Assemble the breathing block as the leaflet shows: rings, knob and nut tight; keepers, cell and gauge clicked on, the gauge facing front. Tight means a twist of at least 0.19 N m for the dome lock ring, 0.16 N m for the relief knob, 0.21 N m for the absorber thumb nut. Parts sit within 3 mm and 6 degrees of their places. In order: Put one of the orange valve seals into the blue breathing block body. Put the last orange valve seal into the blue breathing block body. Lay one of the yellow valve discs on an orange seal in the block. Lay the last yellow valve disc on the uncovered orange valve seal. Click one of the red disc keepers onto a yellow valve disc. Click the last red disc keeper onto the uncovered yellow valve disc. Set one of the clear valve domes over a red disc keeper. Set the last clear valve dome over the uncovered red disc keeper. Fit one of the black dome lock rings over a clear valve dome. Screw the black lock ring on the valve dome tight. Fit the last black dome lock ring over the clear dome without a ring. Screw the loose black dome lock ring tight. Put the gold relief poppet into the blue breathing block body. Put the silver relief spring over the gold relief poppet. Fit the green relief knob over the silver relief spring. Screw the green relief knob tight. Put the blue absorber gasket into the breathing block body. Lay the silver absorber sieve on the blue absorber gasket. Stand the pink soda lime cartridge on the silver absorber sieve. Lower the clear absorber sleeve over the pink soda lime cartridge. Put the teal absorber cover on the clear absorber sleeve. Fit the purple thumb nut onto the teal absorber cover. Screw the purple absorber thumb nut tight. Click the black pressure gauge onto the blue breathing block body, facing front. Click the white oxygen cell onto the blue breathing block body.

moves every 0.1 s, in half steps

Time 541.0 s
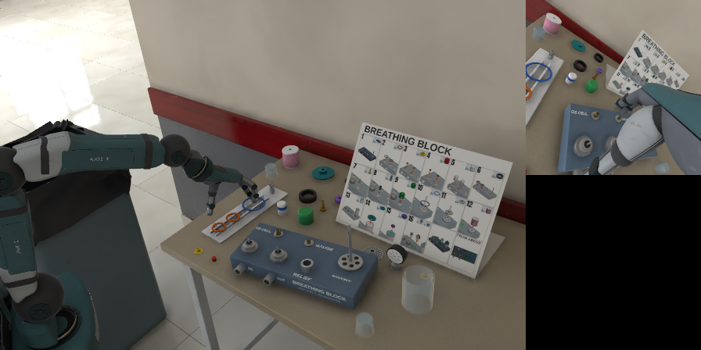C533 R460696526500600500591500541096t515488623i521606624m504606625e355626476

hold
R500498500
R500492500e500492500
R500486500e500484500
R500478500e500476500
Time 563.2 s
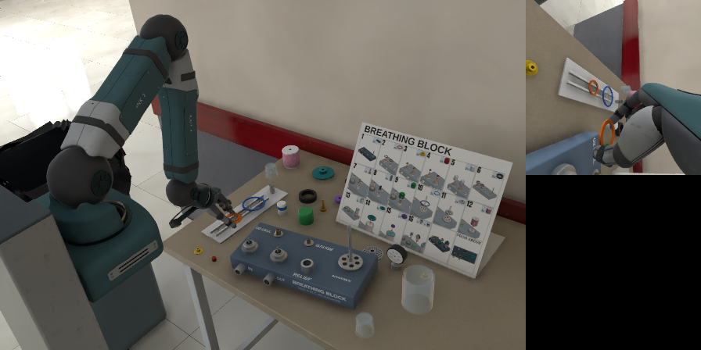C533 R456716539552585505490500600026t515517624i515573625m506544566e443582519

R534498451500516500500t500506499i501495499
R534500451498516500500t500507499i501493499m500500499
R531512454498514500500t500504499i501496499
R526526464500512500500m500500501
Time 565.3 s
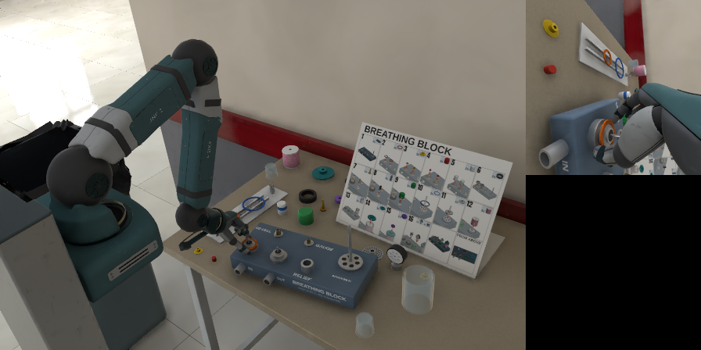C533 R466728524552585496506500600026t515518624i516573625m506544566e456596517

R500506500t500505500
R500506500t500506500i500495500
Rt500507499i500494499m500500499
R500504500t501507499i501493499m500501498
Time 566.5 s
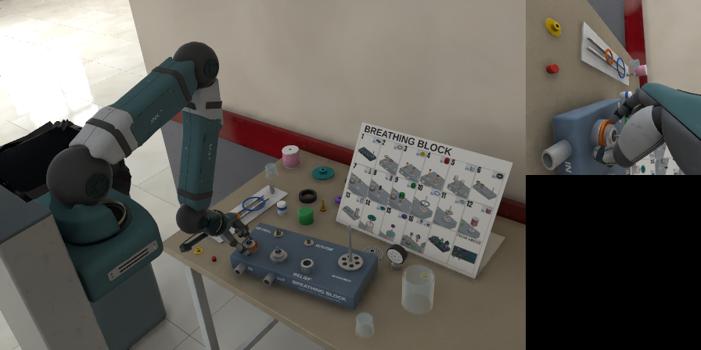C533 R466729524552585496506500600027t515517625i515574626m506545566e456598518

Rt500495500i500505500
Rt500490500i500511500m500499503
Rt500494500m500500505
Ri500506500m500500506
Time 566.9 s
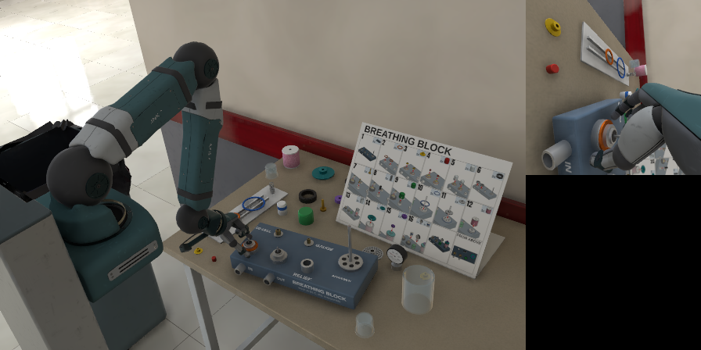C533 R466729524552585496506500600040t515509625i515584626m506544569e456598518

Ri500501500m500500505
hold
Rm500500502
hold
Rm500500501
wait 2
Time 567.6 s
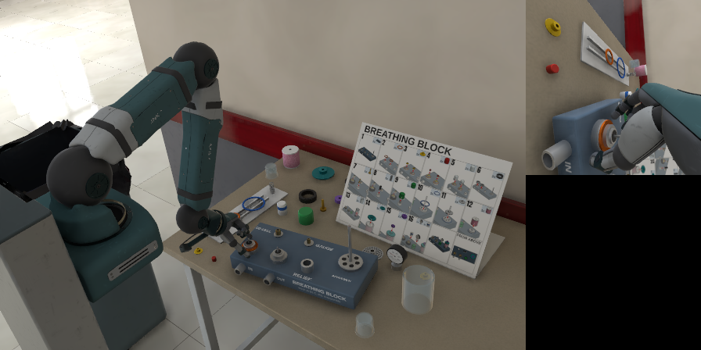C533 R466729524552585496506500600040t515509624i515584626m506544574e456598518

R500488500
R500474500
R500458502
R499448506500498500500
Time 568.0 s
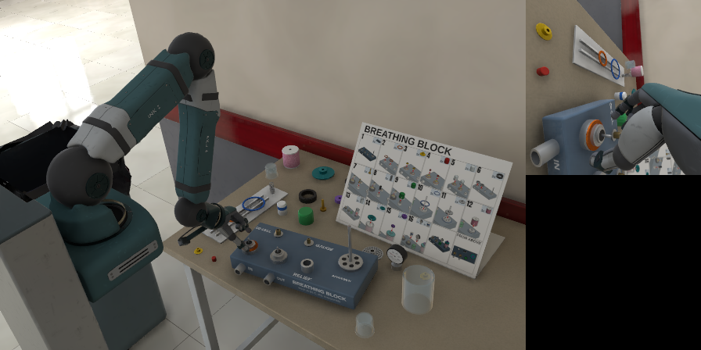C533 R466724525552585497506500600040t515509624i515584626m506544574e455592516

R493452517500494500500
R489464533500492500500
R487480545500488500500
R486494552500488500500
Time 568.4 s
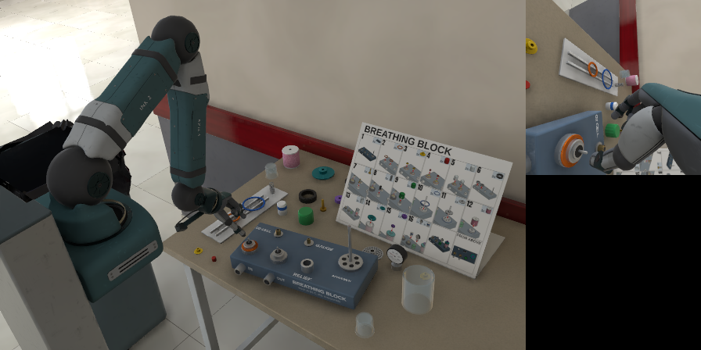C533 R463716532553585500499500600040t515509624i515584626m506544574e449582516

R485502556500488500500
R483506556500488500500
R481506556500488500500
R481506556500488500500
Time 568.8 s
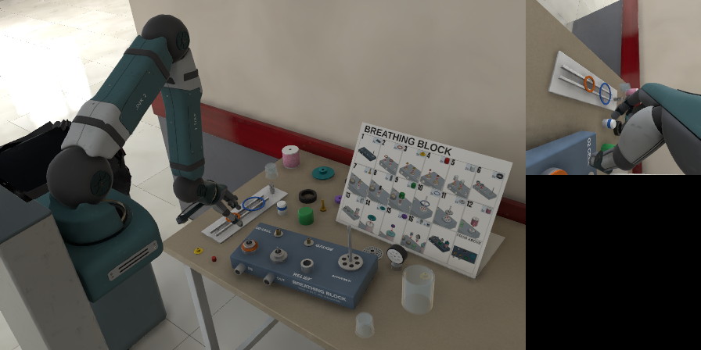C533 R460717543553585504491500600040t515509624i515584626m506544574e443582519

R481508556500488500500
R481508556500490500500
R481506556502490500500
R483506556502490500500
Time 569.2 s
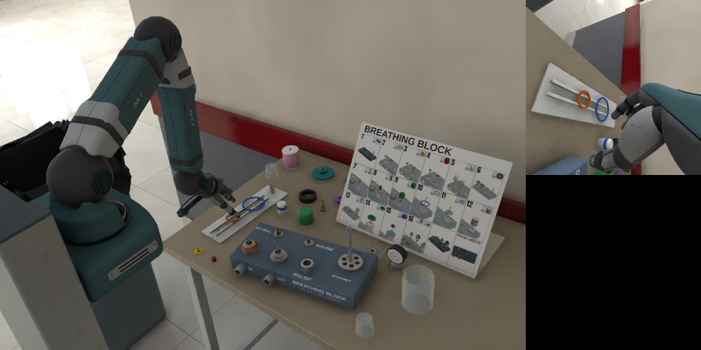C533 R457719554552585509483500599040t515509624i515584626m506544574e438584523

R483508556500490500500
R484510554500490500500
R482516552500492500500
R482522550500492500500
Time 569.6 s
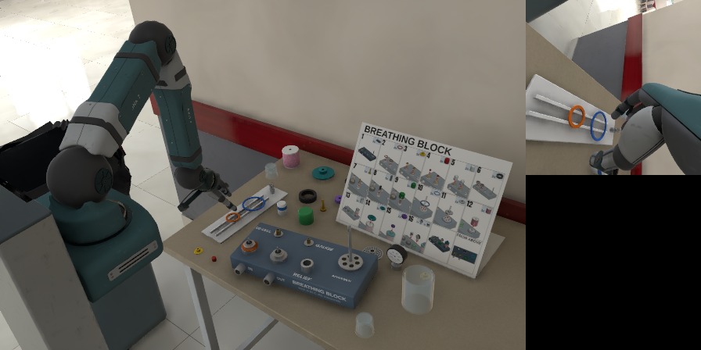C533 R453722567551585512476501597040t515509624i515584626m506544574e434586526

R486534540500494500500
R490546527502496500500
R492554515
R495554507
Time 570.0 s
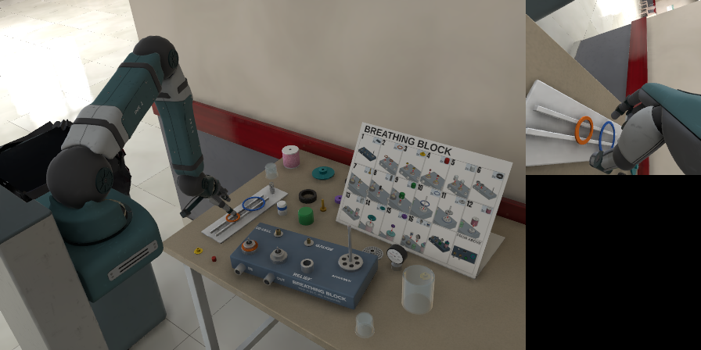C533 R451732573551585514473500596040t515509624i515584626m506544574e432596530

R497550504
R500542502500500500500
R500532500
R498524498
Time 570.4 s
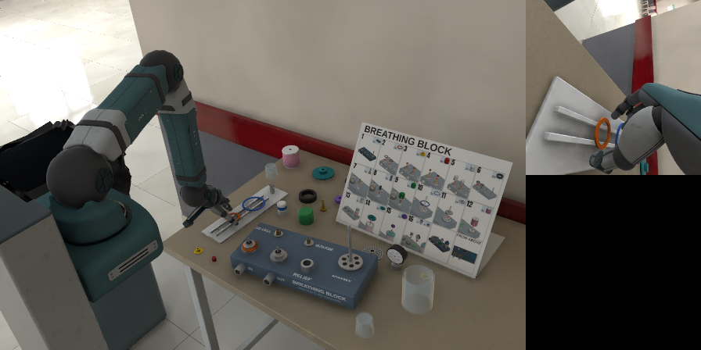C533 R451740573551585514473500596040t515509624i515584626m506544574e433605532

R498512500
hold
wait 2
Rt501504500i500496500
hold
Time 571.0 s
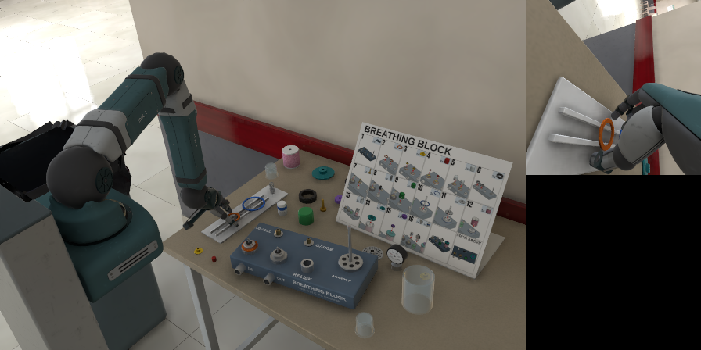C533 R451741573551585514473500596039t515509624i515584626m506544574e433606533

Ri500496500
Rt500504500i500495500
Ri500495500
Rt500504500i500495500
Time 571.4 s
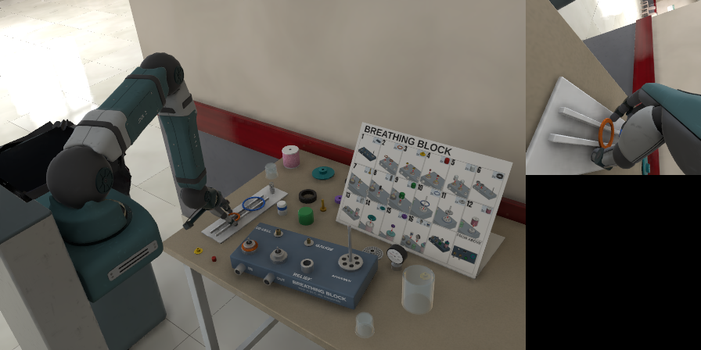C533 R451741573551585514473500596031t515514624i515578626m506544574e433606533

Rt500504500i500494500
Rt500504500i500494500
Rt500499500i500494500
Rt500503499i500496499
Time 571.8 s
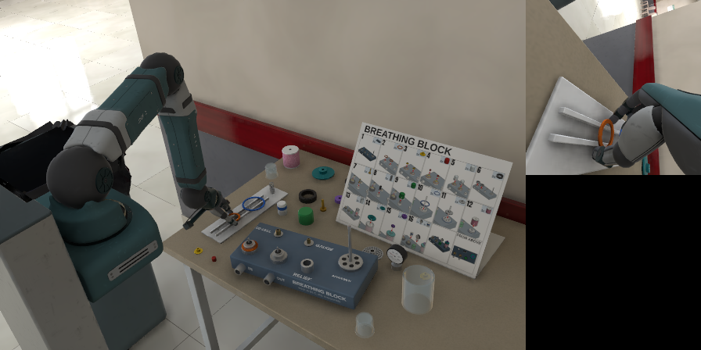C533 R451741573551585514473500596027t515516625i515573626m506544574e433606533

Rt501508499i501493498m500500497
Rt501510499
Rt501510499i501493499m500500497
Ri500493499m500500497
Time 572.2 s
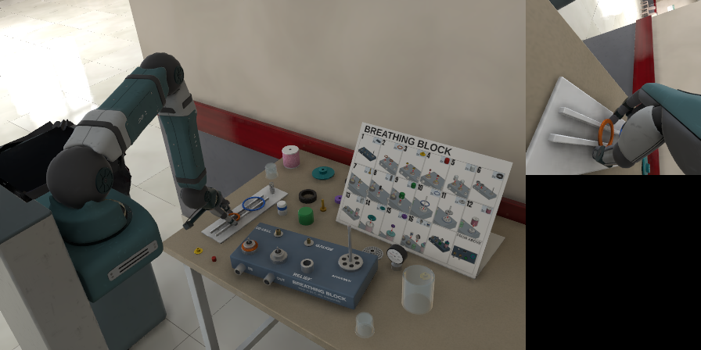C533 R451741573551585514473500596026t515517624i516572625m506544571e433606533

Rm500500497
Ri500492499m500500497
hold
R500494500t500508499m500500497
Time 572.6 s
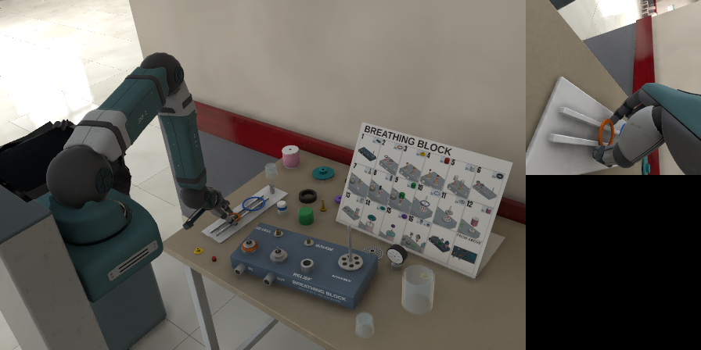C533 R451741573551585514473500596026t515517624i515572625m506544568e433606533

R500480500
R500462500
R500448498m500500497
R503440496
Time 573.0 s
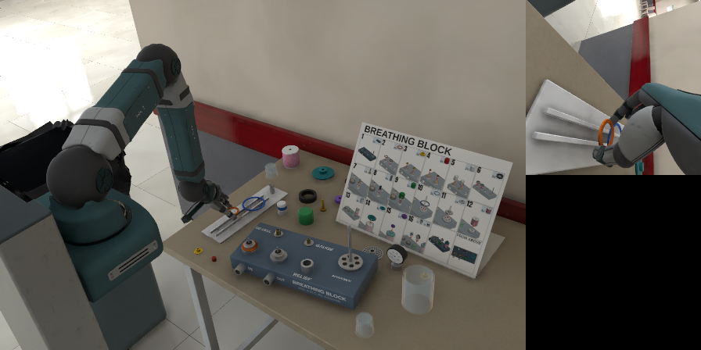C533 R451735573551585514473500596026t515517624i515572626m506544566e432599531

R505436493
R511440483500504500500m500501499
R519452469500506500500
R525466457500510500500
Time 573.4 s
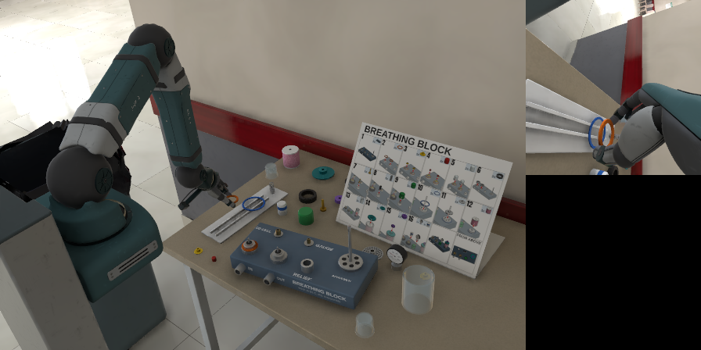C533 R453721569551585513476500597026t515517624i515572626m506545563e433587527

R530480450500512500500
R535488445500512500500
R535494443498512500500
R535494445500514500500
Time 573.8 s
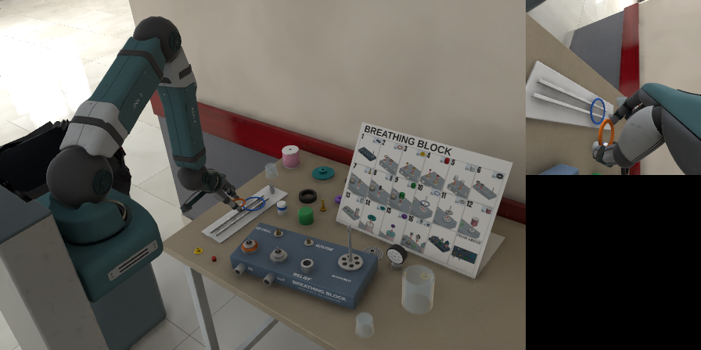C533 R459718558552585508484500599026t515517624i515572626m506545563e438583522

R533494442500514500500
R533494442500514500500
R533496442500514500500
R535496443500514500500
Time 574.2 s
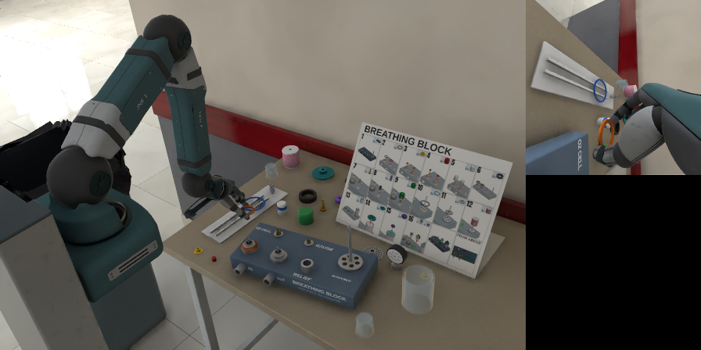C533 R465717548553585504493500600026t515517624i515572626m506545563e445582518

R535496443498516500500
R535496443498516500500
R533496442500516500500
R534496440500516500500
